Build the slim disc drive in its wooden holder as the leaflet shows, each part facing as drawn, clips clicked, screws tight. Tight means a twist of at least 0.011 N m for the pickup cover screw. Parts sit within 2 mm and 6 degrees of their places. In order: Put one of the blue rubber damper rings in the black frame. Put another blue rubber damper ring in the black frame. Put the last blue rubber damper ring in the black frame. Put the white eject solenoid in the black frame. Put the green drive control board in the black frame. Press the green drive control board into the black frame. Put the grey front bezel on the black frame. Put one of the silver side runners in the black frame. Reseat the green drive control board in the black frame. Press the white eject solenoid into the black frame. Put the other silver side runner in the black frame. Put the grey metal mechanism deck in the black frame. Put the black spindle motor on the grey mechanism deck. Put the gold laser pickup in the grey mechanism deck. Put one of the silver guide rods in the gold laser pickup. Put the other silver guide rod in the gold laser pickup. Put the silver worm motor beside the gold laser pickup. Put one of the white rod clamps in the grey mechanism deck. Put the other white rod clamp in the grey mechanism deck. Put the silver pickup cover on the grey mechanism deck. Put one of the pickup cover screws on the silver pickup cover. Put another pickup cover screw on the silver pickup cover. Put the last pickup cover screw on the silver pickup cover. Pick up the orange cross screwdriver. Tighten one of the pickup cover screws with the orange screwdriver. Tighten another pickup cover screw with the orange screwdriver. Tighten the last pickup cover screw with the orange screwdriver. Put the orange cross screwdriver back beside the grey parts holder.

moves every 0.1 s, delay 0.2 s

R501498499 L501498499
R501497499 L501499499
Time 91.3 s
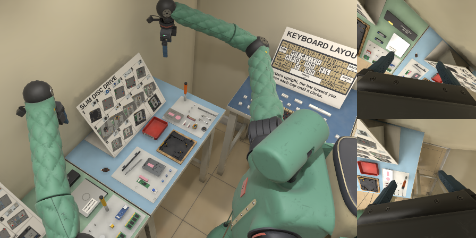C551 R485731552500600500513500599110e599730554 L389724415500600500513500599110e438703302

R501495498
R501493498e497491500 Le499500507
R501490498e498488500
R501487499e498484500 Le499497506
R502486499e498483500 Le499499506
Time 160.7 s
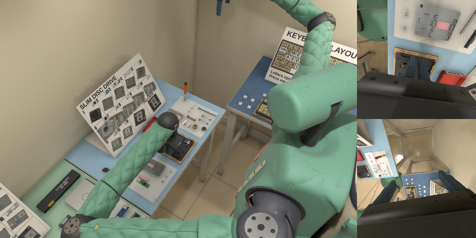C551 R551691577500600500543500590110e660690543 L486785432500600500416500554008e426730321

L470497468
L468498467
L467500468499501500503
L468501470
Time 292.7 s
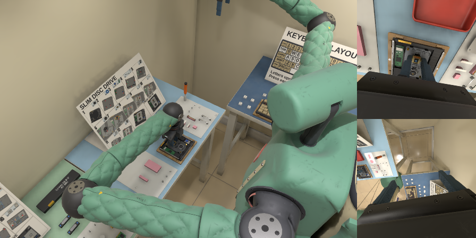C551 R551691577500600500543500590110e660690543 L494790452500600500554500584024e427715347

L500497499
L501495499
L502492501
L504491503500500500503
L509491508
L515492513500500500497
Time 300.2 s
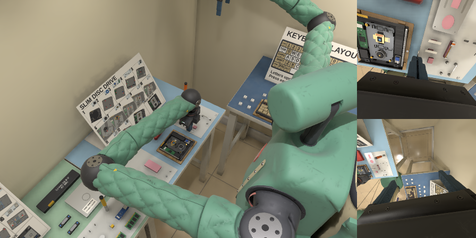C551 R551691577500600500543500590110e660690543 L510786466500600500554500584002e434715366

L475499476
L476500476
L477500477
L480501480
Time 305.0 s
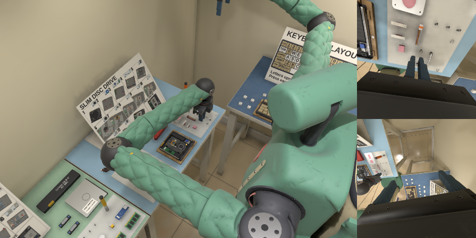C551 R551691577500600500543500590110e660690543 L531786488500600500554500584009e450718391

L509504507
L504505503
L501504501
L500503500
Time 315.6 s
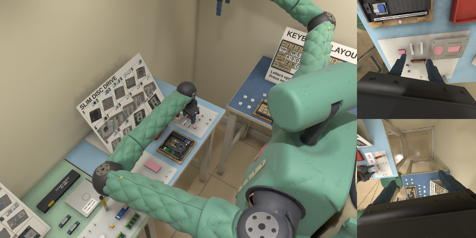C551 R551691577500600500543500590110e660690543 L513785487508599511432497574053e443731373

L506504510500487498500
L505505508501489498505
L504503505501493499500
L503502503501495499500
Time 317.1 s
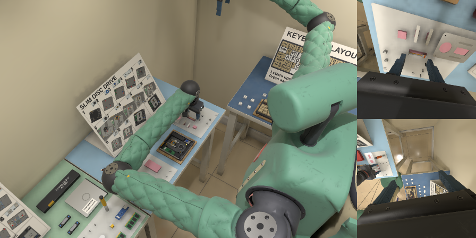C551 R551691577500600500543500590110e660690543 L517789493509598515416500553055e447738377

L501500499
L501499499
L501498499500500500497
hold
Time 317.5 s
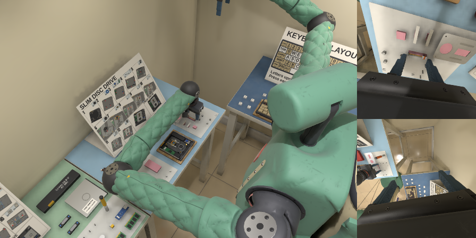C551 R551691577500600500543500590110e660690543 L517790494510598514416500553052e447738377

L500498499500500500493
L500499498500500500494
hold
hold
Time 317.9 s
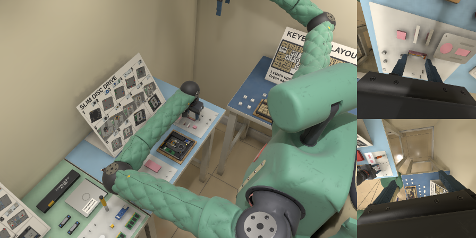C551 R551691577500600500543500590110e660690543 L517790494510599514415501553047e447738377

L501498499500500500494
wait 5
L500497499
L500495498
L499492495
L496489491
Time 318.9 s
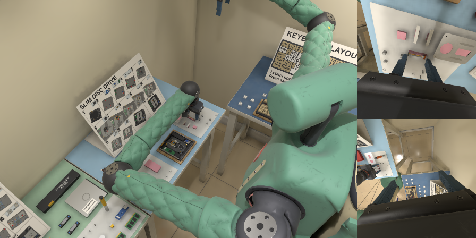C551 R551691577500600500543500590110e660690543 L517790494510599514415501553047e447738377

L492488484
L488489477
L485493471
L484496467
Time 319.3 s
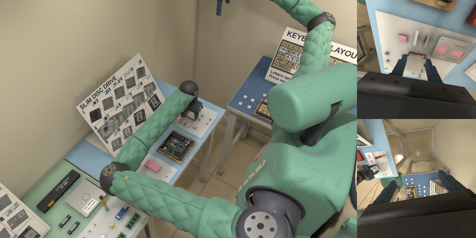C551 R551691577500600500543500590110e660690543 L515786489510599514415501553047e443736371

L483498466
L483499467
L482499467
L484500469
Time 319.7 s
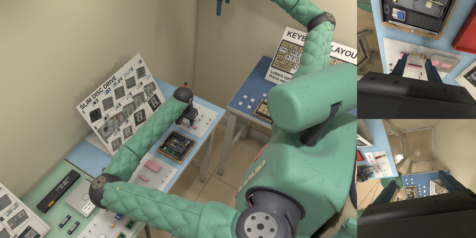C551 R551691577500600500543500590110e660690543 L508785476510598514415500553047e437736358

L485501472
L487502475
L491504482
L495505488
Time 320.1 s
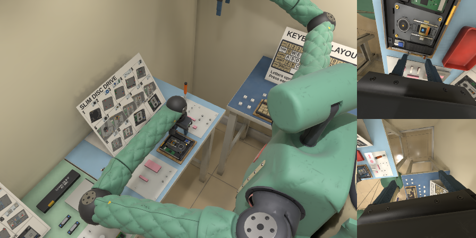C551 R551691577500600500543500590110e660690543 L501786464510598514415500553047e432735345

L498504493
L499503496
hold
hold
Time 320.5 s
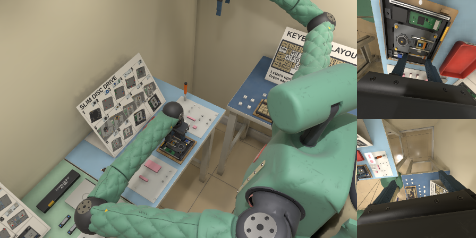C551 R551691577500600500543500590110e660690543 L499788459510599514416501553047e431736342

hold
L500499499
L499499499
L499500498
hold
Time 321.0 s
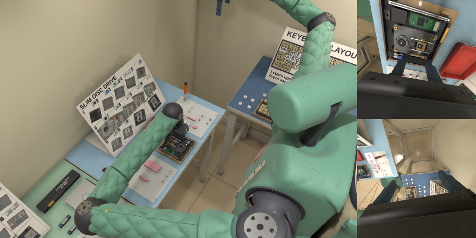C551 R551691577500600500543500590110e660690543 L499788459510599514416501553047e432736341

L500500499
L501500499
L501501499
hold
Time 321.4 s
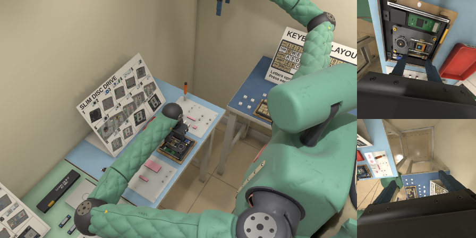C551 R551691577500600500543500590110e660690543 L498789459510599514416501553047e432737341

hold
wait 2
L500499498
L500500498
hold
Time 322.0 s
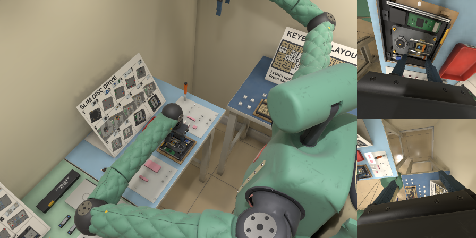C551 R551691577500600500543500590110e660690543 L498789459510599514416501553047e432737341

hold
hold
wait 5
L501497499
hold
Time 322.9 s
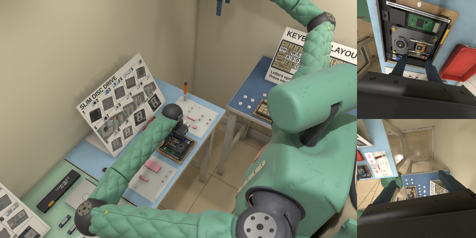C551 R551691577500600500543500590110e660690543 L498790459510599514415501553047e432737341

L501497499
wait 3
L500497499
L500496499
L500496498
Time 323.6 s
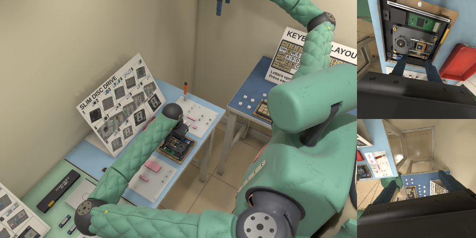C551 R551691577500600500543500590110e660690543 L498789459510599514415501553047e432737341

L500496498
hold
hold
L501500499
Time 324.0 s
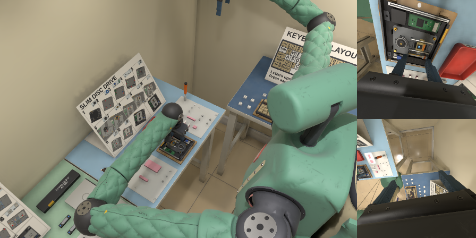C551 R551691577500600500543500590110e660690543 L498788459510599514415501553047e431736341

L501501499
L501501499
L500501499
hold
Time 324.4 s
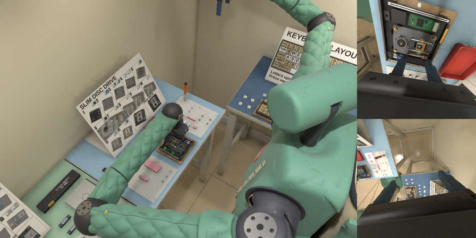C551 R551691577500600500543500590110e660690543 L498788459510599514415501553047e431737341

L500499499500500500515
L501499499500501500504
hold
L500499499500500500500
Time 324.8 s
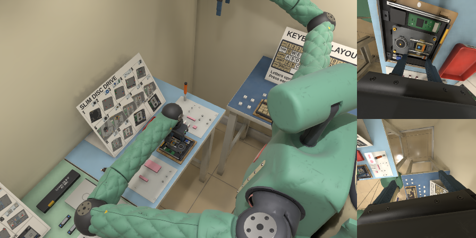C551 R551691577500600500543500590110e660690543 L498789459510599514416501554047e432737341

L500498499
hold
hold
hold
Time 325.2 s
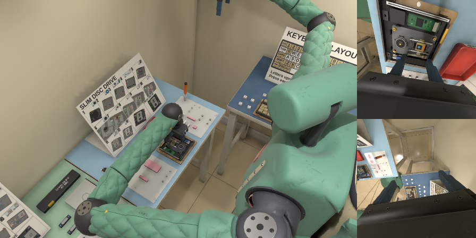C551 R551691577500600500543500590110e660690543 L498789459510599514416501554051e432737341

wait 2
L501499499501500498500
L501499498502500497500
L500499498502500497500
L500498499502500497500
L500498499502500498500
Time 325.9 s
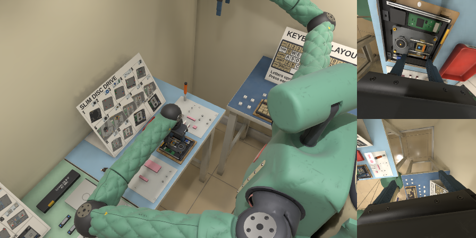C551 R551691577500600500543500590110e660690543 L498789459513598516416503554051e432738339

hold
hold
L500499499500500500491
hold
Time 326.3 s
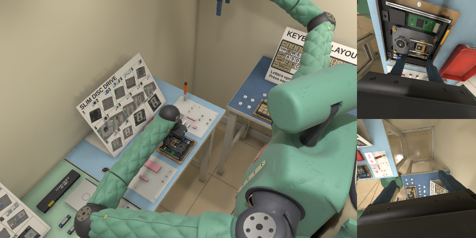C551 R551691577500600500543500590110e660690543 L498789459515597517416503554051e432739338

hold
hold
L501498499
L501498499500500500493
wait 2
L500499499500500500504
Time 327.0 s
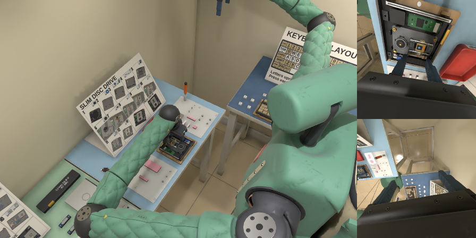C551 R551691577500600500543500590110e660690543 L498789459515597517416504554047e432739338

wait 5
L501499499499500501500
hold
L500500498498500502500
L500500498498500502500
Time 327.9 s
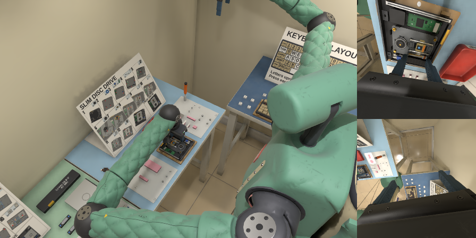C551 R551691577500600500543500590110e660690543 L498789459514598516416503554047e432738339

L501501499
hold
L501502499
L501502499
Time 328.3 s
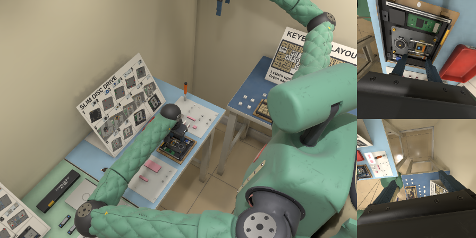C551 R551691577500600500543500590110e660690543 L498790459512598514416503554047e432738340

L501503499
L501504499
hold
hold
L501503499
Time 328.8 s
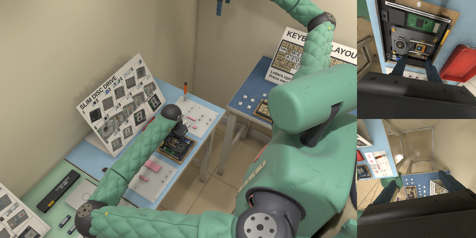C551 R551691577500600500543500590110e660690543 L498790459512598515416502554047e432738340

L500501499
L500500498500500500500
L500498498
L500497498503499500500
L500496499505499500500
L501496498
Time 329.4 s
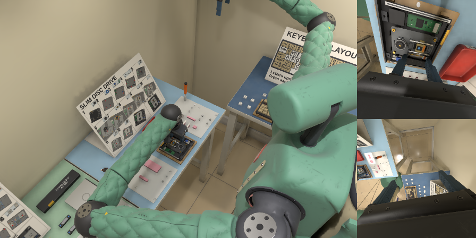C551 R551691577500600500543500590110e660690543 L498790459512598515416502554047e432738339

L501496498
L501497499
hold
hold
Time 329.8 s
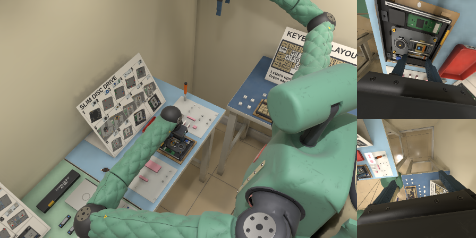C551 R551691577500600500543500590110e660690543 L498789459512597519415500553047e431739338

hold
L500499498500500500506
L501500499
L501500499
L501499499500500500515
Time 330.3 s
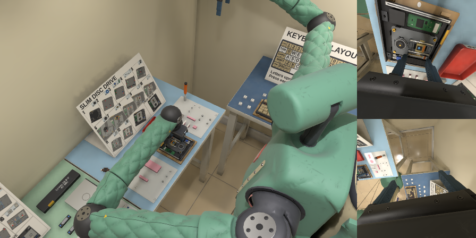C551 R551691577500600500543500590110e660690543 L498789459512598519415500553047e431739338

L500499499500500500504
L499500499500500500496
hold
L501499499500500500496
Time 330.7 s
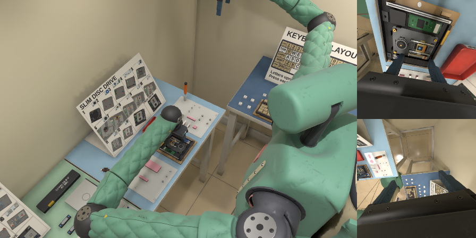C551 R551691577500600500543500590110e660690543 L498789459511598519415500553056e431739338

L501499499500500500496
hold
L501499499500500500497
L500499499
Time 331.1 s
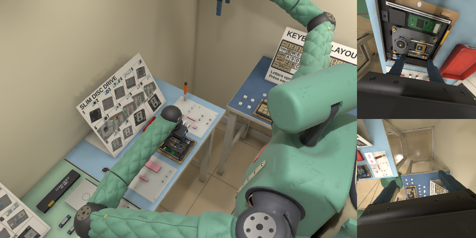C551 R551691577500600500543500590110e660690543 L498789459511598519415500553052e431739338

hold
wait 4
L501497499
L501495499499500500496
L502493503498500501500
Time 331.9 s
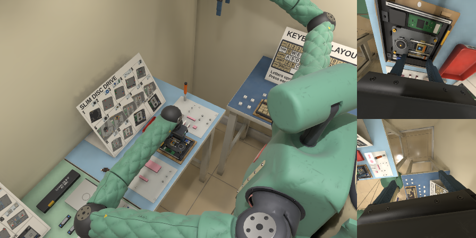C551 R551691577500600500543500590110e660690543 L498789459511598518415500553051e431738338

L503492506497500502500
L503494505
hold
hold
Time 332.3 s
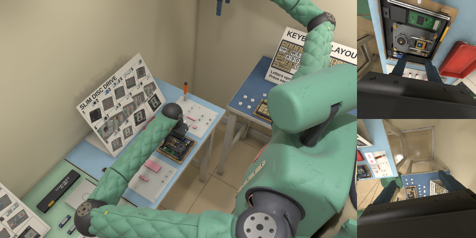C551 R551691577500600500543500590110e660690543 L499787461510598515415500553047e432736343

hold
hold
hold
hold
